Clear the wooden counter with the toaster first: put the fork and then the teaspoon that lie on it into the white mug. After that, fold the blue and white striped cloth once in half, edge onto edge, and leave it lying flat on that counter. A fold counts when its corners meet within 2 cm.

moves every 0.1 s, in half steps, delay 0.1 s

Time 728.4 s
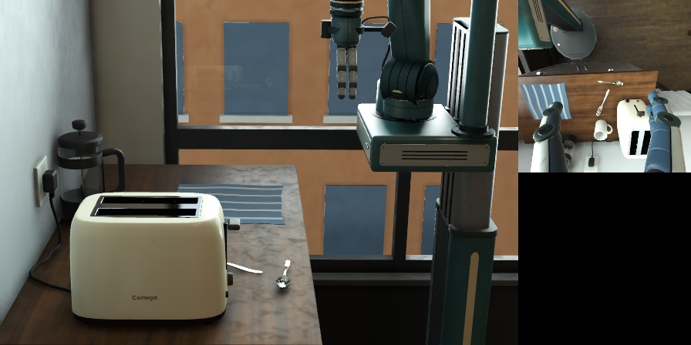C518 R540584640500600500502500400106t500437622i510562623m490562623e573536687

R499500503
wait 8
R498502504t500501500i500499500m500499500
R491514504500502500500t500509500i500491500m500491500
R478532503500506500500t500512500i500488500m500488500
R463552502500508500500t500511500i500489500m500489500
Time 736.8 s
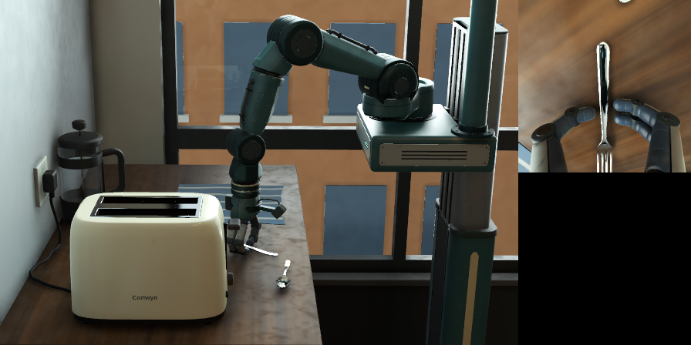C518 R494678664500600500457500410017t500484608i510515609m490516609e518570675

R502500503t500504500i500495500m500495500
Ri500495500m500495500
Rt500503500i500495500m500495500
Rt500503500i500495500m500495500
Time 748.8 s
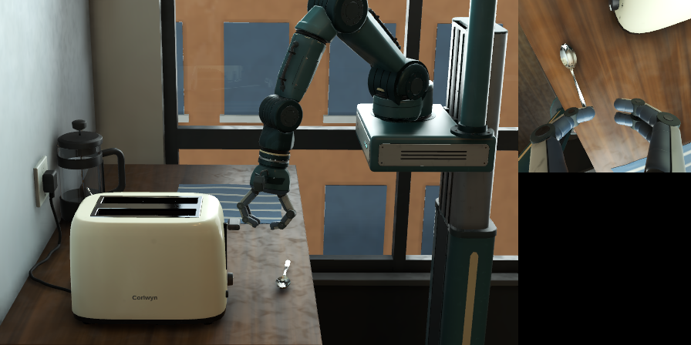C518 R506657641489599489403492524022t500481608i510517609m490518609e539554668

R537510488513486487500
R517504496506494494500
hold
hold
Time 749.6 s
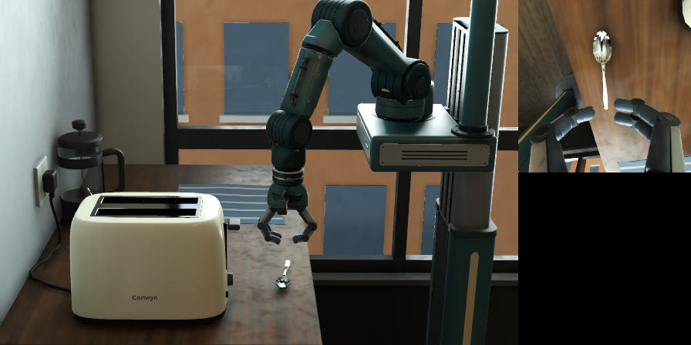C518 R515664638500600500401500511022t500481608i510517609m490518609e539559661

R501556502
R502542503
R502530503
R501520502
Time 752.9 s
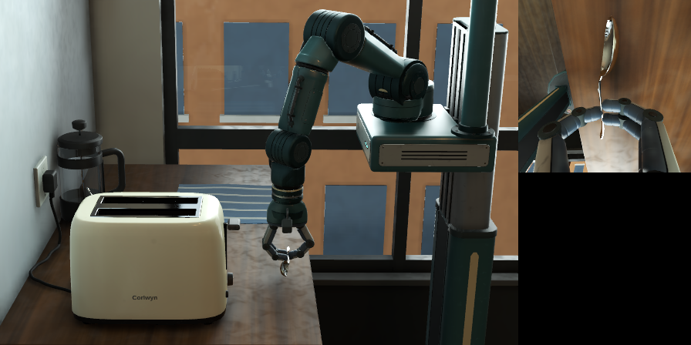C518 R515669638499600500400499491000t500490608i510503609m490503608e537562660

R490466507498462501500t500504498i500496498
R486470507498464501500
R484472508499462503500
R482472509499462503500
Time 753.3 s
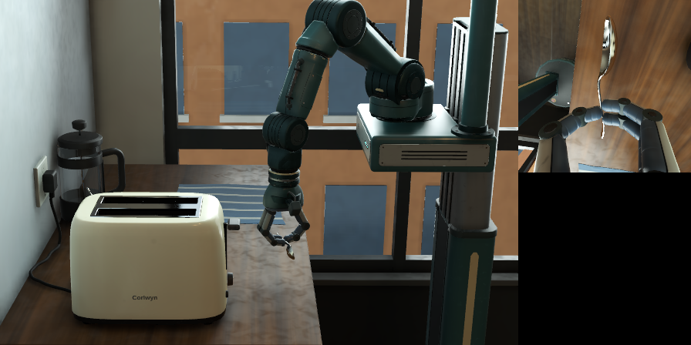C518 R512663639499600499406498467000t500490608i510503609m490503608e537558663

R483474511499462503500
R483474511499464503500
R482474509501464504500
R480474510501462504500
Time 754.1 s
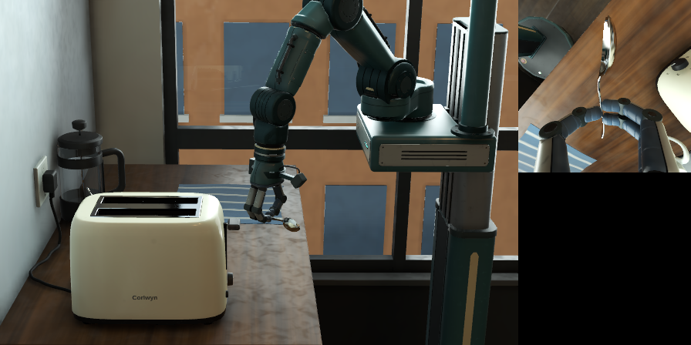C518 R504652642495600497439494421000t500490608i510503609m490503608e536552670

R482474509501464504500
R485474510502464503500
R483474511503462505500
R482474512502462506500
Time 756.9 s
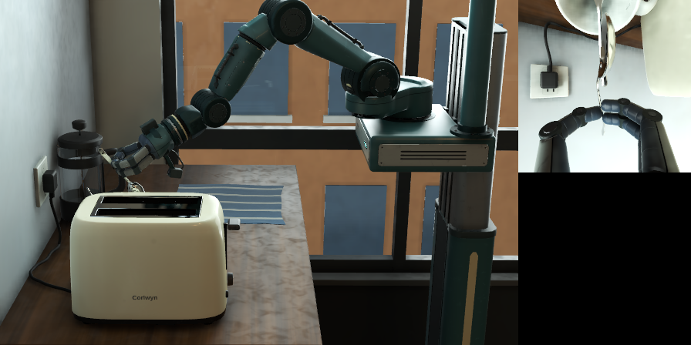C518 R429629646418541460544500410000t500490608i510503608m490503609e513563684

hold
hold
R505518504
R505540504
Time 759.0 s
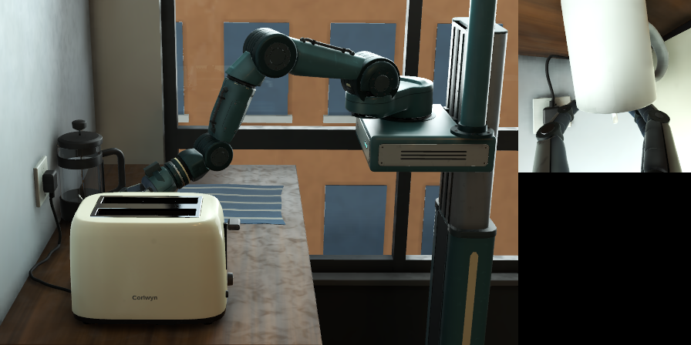C518 R431650647418541460544500410075t500454625i510542627m490544627e506577681

Rt500493498i500512497m500511497
Rt500497499
hold
Rt500501500i500498500m500498500
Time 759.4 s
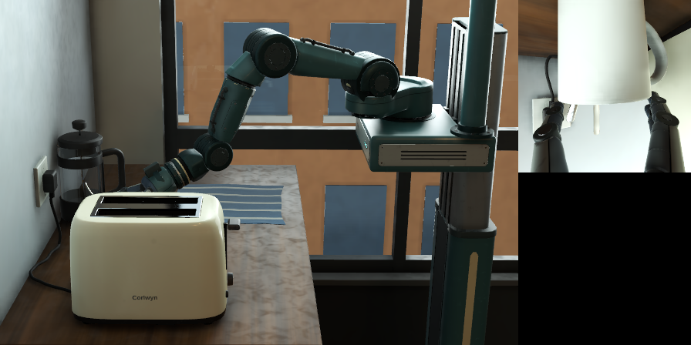C518 R431650647418541460544500410106t500437623i510563624m490562623e506577681

R515488509502500496500t500511500i500489500m500489500
R534476519505500490500i500488500m500489500
R557466532506502480500t500510499i500490499m500490499
R575464544506506470500t500508499i500491499m500490499
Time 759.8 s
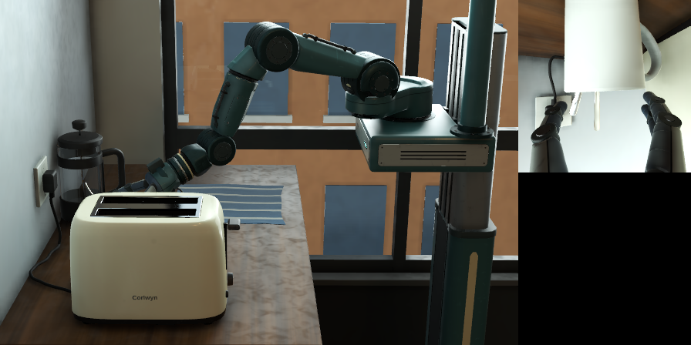C518 R436647649420546461544500410091t500446623i510552624m490552624e510568683

R582474552505510461500t500507499i500490499m500489499
R578488554505516456500t500506500i500489500m500488500
R571500554504520455500t500506500i500488500m500488500
R568504553504522455500t500507500i500488500m500487500
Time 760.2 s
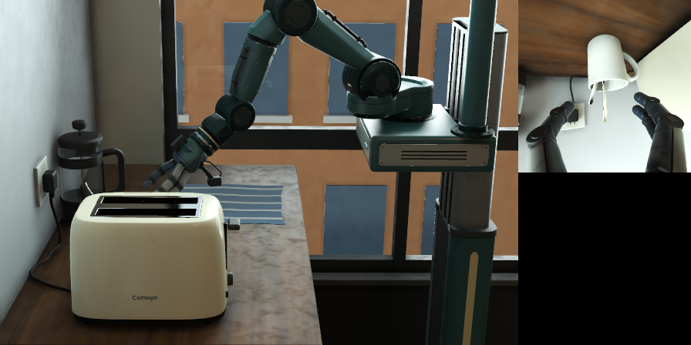C518 R453643660434569470534492406072t500454622i510541623m490540623e519553688

R569506555506524455500t500508500i500488500m500488500
R573506557506526455500t500508500i500488500m500488500
R579508558506528458500t500508500i500488500m500488500
R579512563504530459500t500508500i500489500m500493500
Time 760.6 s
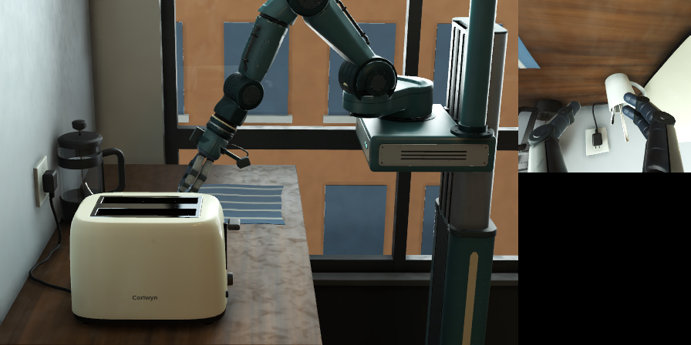C518 R466645670452586481516487402053t500462622i510529623m490528623e523548692

R582516563504530462500t500510500i500495500m500495500
R583520565505532463500t500512500i500496500m500497500
R586524566502534467500t500512500
R588526565502534470500t500503499i500495499m500496499
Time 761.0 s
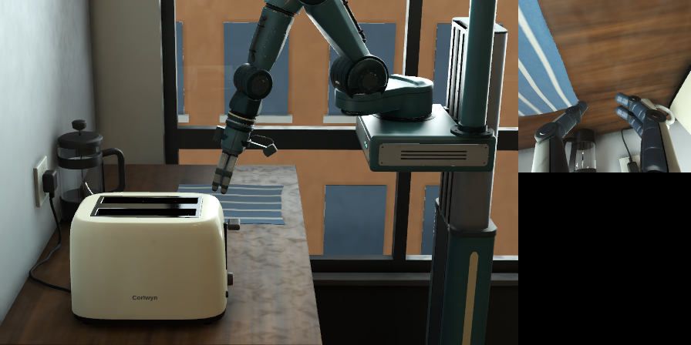C518 R483648683474596492490489401034t500472622i510521623m490521623e525544697

R580524560502530475500t500502500i500499500m500499500
R568522553503528479500t500502500i500498500m500499500e495504510
R561520549504524481500t500501500i500501500e502508503
R554516539503520483500t500501500i500499500m500499500e506510501
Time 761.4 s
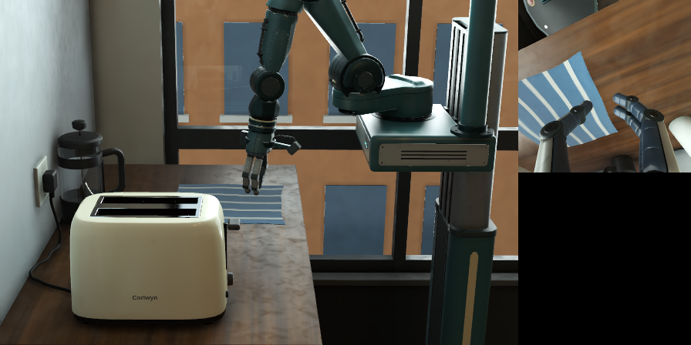C518 R502654697493600498464496407025t500478622i510518623m490518623e525544702

R540512529502516489500t500502500i500501500m500501500e502510503
R521506517501508494500e501506502
R508502509501502497500m500501500e502504499
hold
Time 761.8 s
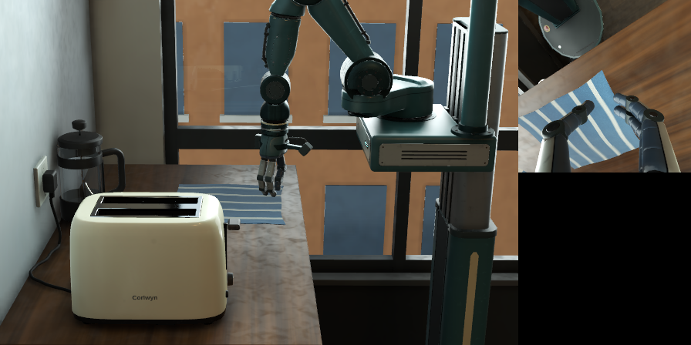C518 R509657701499600500456499410024t500480622i510518623m490519623e525545703

hold
R501516502
R504534502e470528494
R504552502
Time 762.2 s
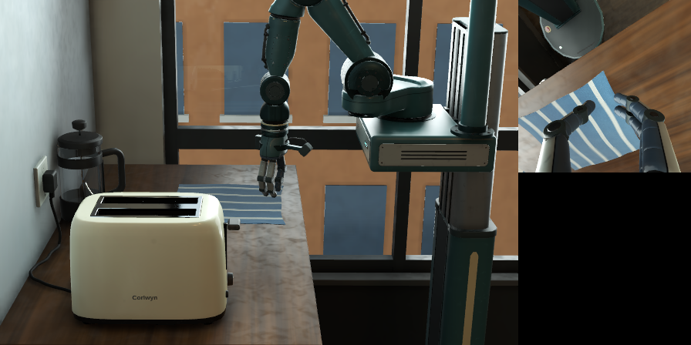C518 R509658702500600500456500410024t500481622i510519623m490519623e524546703

R504560502
R505554504
R505540504
R502526503
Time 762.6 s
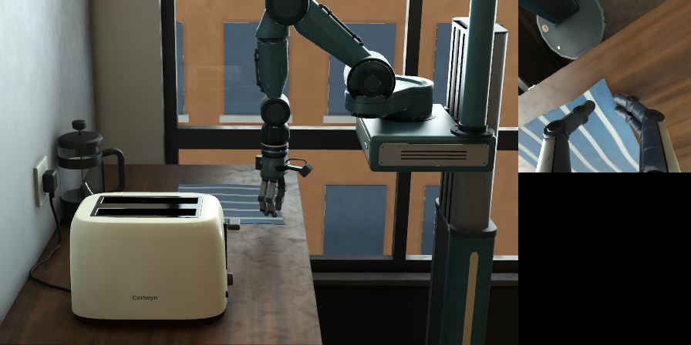C518 R510671702500600500456500410024t500481622i510519623m490519623e512558703

R501518502
R501510502
Re551508490
Re552508492
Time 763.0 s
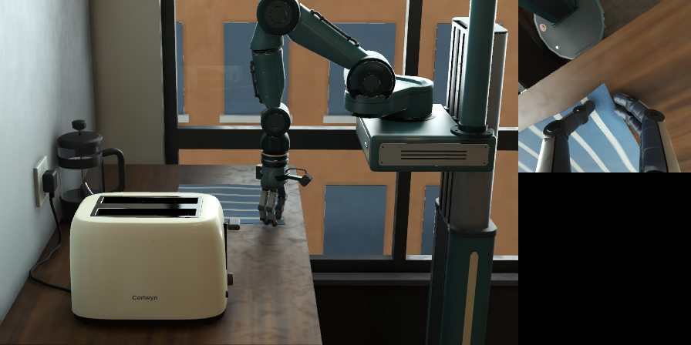C518 R510674702500600500456500410023t500481622i510519623m490519623e511560703

Re554506491
hold
Rt500499501
Rt500503500i500496500m500496500
Rt500504500i500495500
Rm500496500
Rt500504500i500495500m500496500
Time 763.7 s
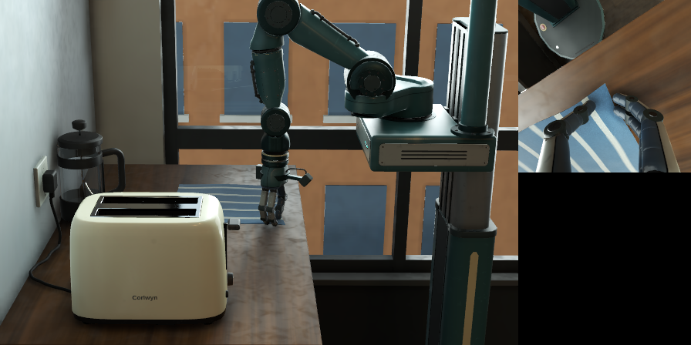C518 R510674702500600500456500410020t500482622i510516623m490517623e511560702

Rt500504500i500495500m500496500
Ri500495500m500496500
Rt500504500i500495500m500495500
Ri500495500m500495500
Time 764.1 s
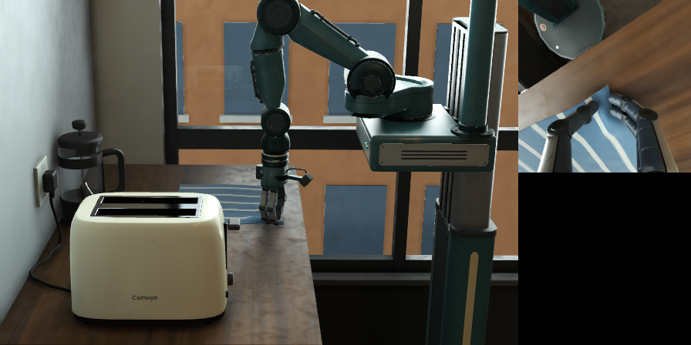C518 R510674702500600500456500410011t500486622i510511623m490512623e511560703

Rt500503501i500495500m500495500
Rt500503501i500495500m500495500
Rt500503501i500495500m500495500
Rt500504500i500495500m500495500
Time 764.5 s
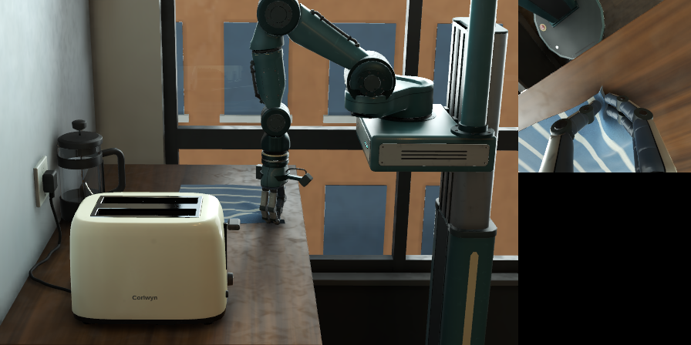C518 R510674702500600500456500410002t500490622i510506623m490507623e511560703

Rt500505500i500495500m500495500
Rt500499500i500494500m500494500
Rm500494499
Rt500505498i500495498m500495498
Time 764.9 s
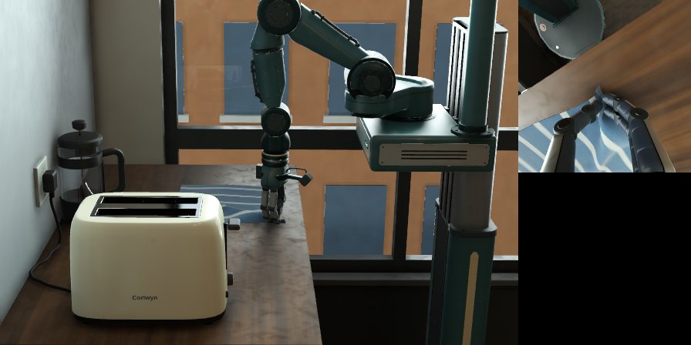C518 R510674702500600500456500410000t500490623i510504624m490505624e511560703

Rt500508497i500495497m500496497
hold
hold
Rt500507498m500495498
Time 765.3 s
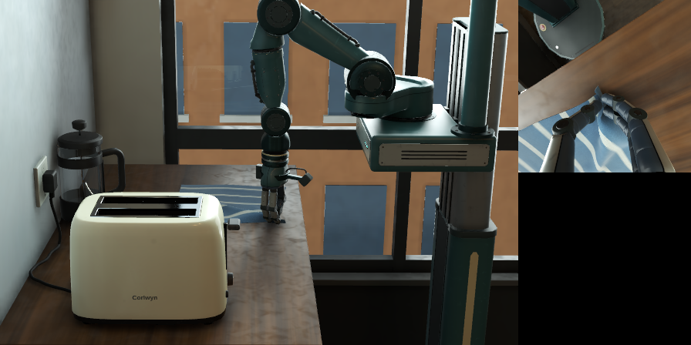C518 R510674702500600500456500410000t500490622i510503624m490504624e511560703

hold
R501500502
R502484506500494500500
R500466512500488500500e529468505
R501452521500484500500e544456512
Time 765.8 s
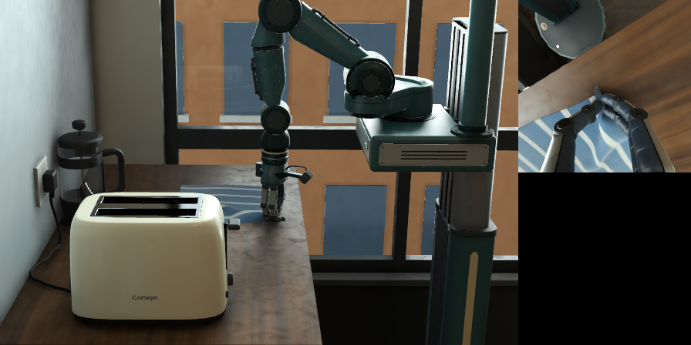C518 R509672703500600500458500409000t500491623i510503624m490505624e511559703

R504446528500480500500e553454515
R502444539500478500500e554458520
R498448549500474500500e555464522
R500454558500470500500e551470524
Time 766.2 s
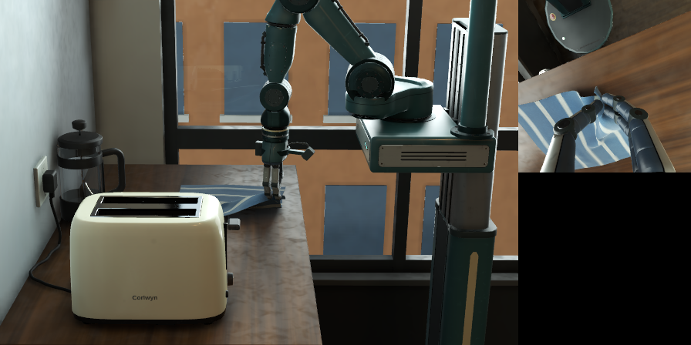C518 R509660709500600500472500404000t500491623i510503624m490505624e522549707

R501460564500468500500e541482526
R501470571500468500500e531486530
R504482576500468500500e521500532
R507498577502466499500e510508534
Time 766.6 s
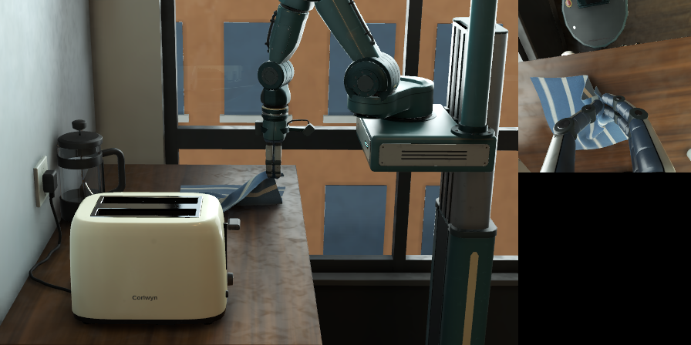C518 R509653725500600499498499400000t500491623i510503624m490504624e532544715

R509510576502464499500e497514540
R508524571500464500500e485520553
R509532566500466500500e478524555
R508540557502468499500
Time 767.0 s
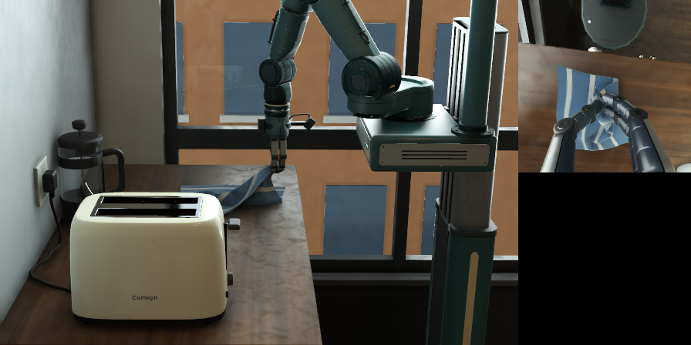C518 R511657740500600499524499403000t500491623i510503624m490504624e530548726

R508544549501472502500
R508546538501478502500
R506544532501482502500
R505538523500486500500
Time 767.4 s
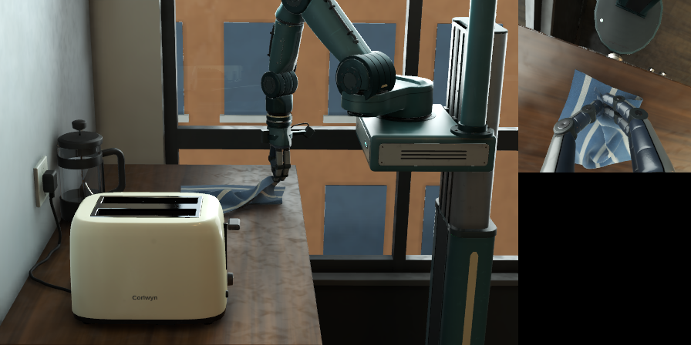C518 R512666748500600500540500408000t500491623i510503624m490504624e526554734

R505532516500490500500
R504518509
hold
hold
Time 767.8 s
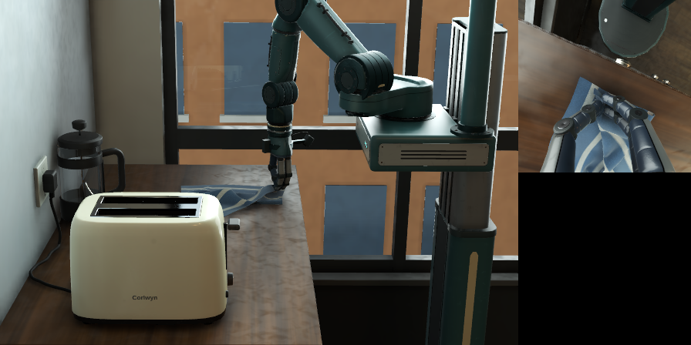C518 R513672751500600499545500411000t500491623i510503624m490504624e524559740

R503500501
hold
Rt500502498i500500498m500500498
Rt500495499i500509499m500509499
Rt500489499i500515499m500515499
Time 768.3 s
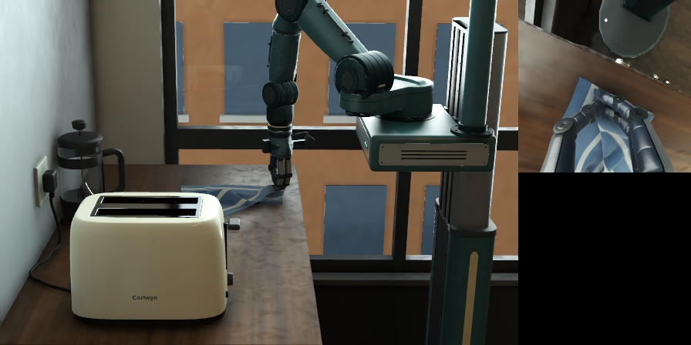C518 R513672750500600500545500411000t500491622i510504624m490505623e524560740

Rt500488500i500516500m500515500
Rt500492500i500511500m500510500
hold
hold
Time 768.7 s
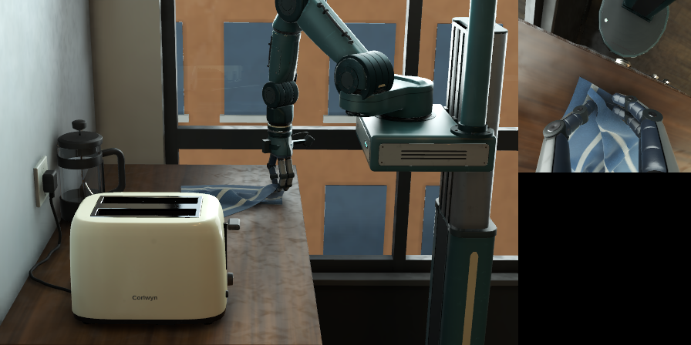C518 R513672750500600500545500411023t500480622i510518623m490518623e524560740

R501496504
R498482511
R493466514
R485446503500504500500
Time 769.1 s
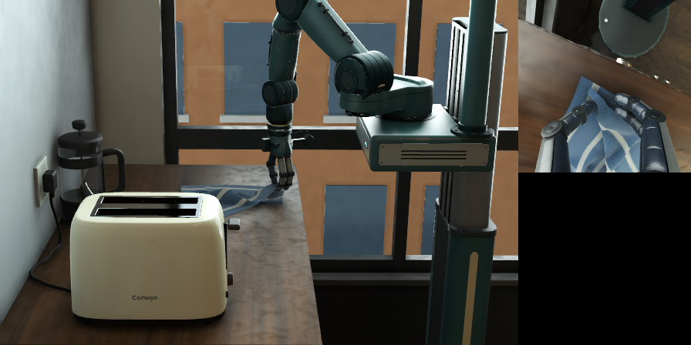C518 R512669752500600500545500411026t500479622i510520623m490520623e525557739

R476436482500508500500
R460454454500512500500
R445480431500518500500
R436492420500520500500
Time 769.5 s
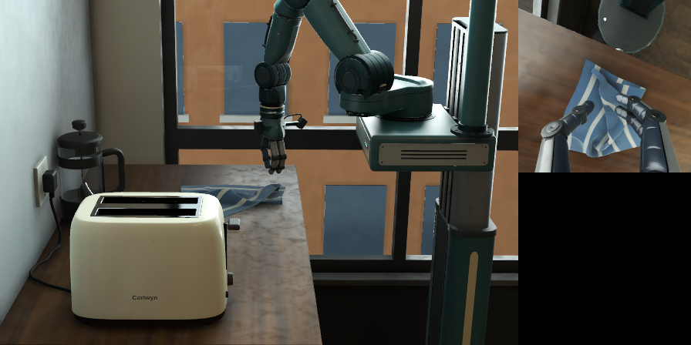C518 R505659745500600500538500408026t500479622i510520623m490520623e525551727

R435494418498520501500
R436496420498522501500
R437496422498522501500
R438494423498520501500
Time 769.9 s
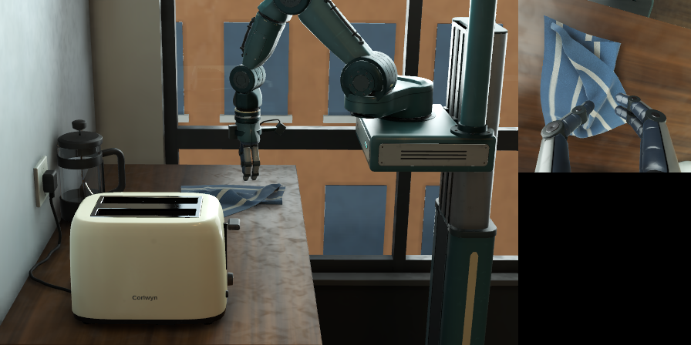C518 R492658729500600500526500403026t500479622i510520623m490520623e521552718

R442494426498520501500
R454496441498516501500
R467496460498512501500
R484496482
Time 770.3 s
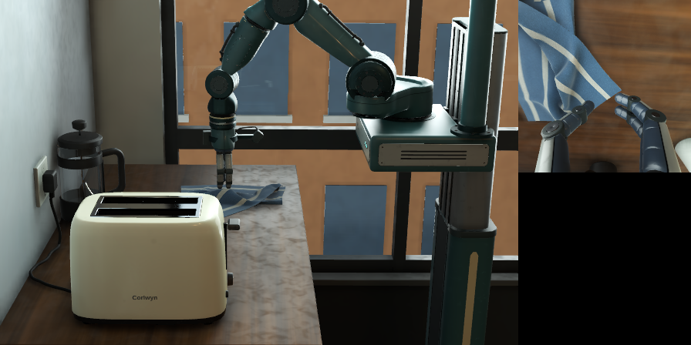C518 R480657714501600500512500401026t500479622i510520623m490520623e516556708

R498498497
hold
hold
R503516501500506500500
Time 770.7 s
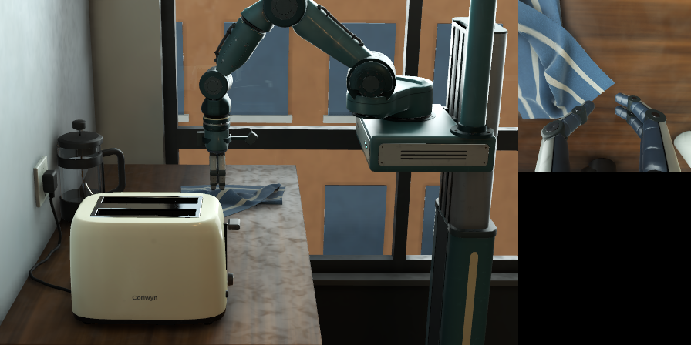C518 R477657711500600500509500400026t500479622i510520623m490520623e515556707

R506536498500510500500e490526495
R506552498500510500500
R506560498501510502500
R504554502
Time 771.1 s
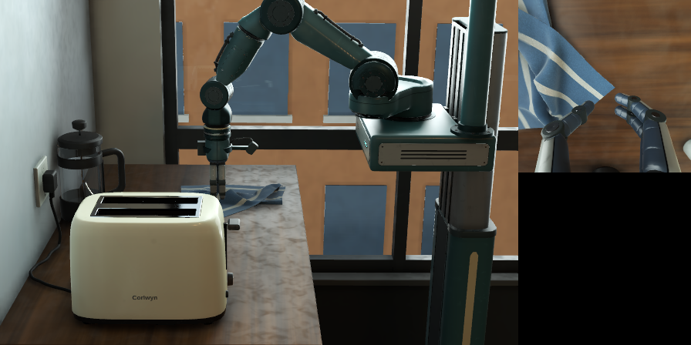C518 R478664710501600500503500400026t500479622i510520623m490520623e513561707

R504540502
R501526502
R501518502
R504510502
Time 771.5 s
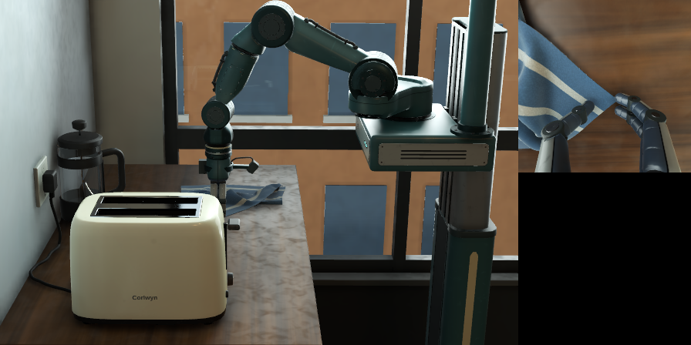C518 R478674710500600500501500400026t500479622i510520623m490520623e508568707

hold
Rt500500501
hold
Rt500503501i500497501m500497501
Rt500504500i500496500m500496500
Rt500505500i500496500m500496500
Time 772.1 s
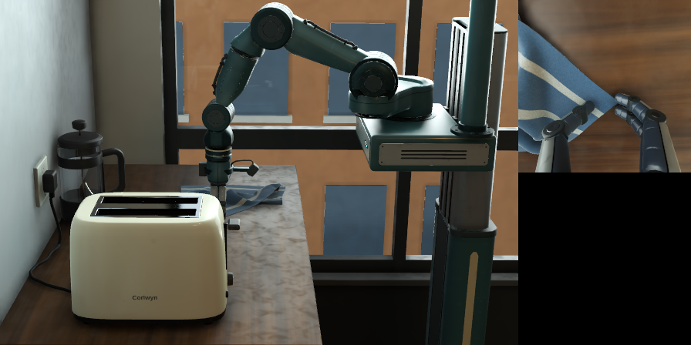C518 R478674710500600501501501400024t500480622i510519623m490519623e508568707

Rt500505500i500495500m500495500
Rt500505500i500495500m500495500
Rt500504500i500495500m500495500
Rt500504500i500495500m500495500
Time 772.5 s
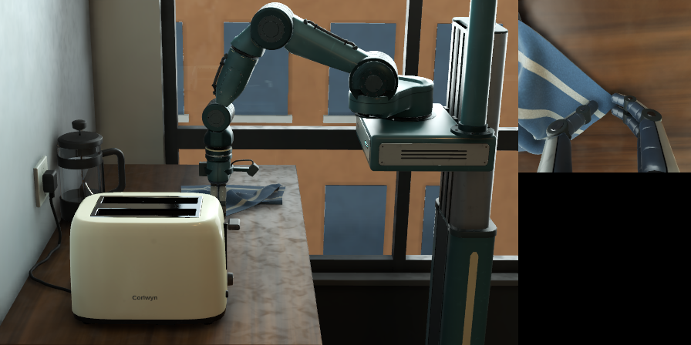C518 R478674710500600501501501400014t500486622i510514623m490514623e508568707

Rt500504500i500495500m500495500
Rt500504500i500495500m500495500
Rt500504500i500495500m500495500
Rt500504501i500495500m500495500
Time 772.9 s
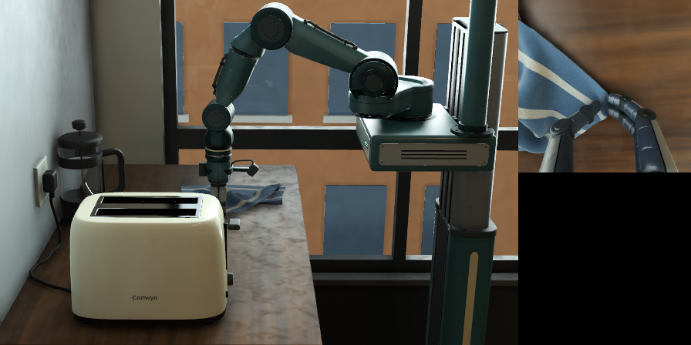C518 R478674710500600500501500400004t500490622i510509623m490509623e508568707

Rt500504501i500495500m500495500
Rt500504501i500495500m500495500
Rt500501500i500494500m500494500
Rt500499499i500494499m500493499
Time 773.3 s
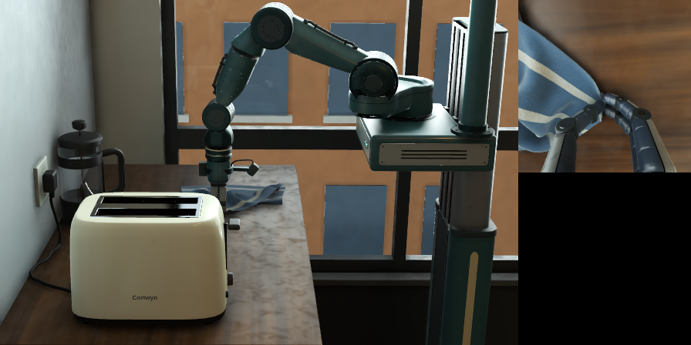C518 R478674711500600500501500400000t500493623i510506624m490505624e508568707

Rt500504498i500496498m500496498
Rt500508497i500495497m500495497
R502504503
hold
